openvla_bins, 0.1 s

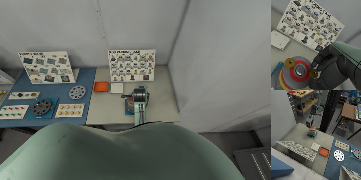R 25 45 860, 1 53 85, 16 -84 53, 32, tips 19 31 149, 31 82 150, 8 82 150, -13 48 79. Base. Head 34 58. Camera 945, 0 -53 -85

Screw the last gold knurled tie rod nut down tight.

128 128 128 128 128 128 52 128 129 128 128 127 128 128 127 128 128 128 128 128 128 128 128 128
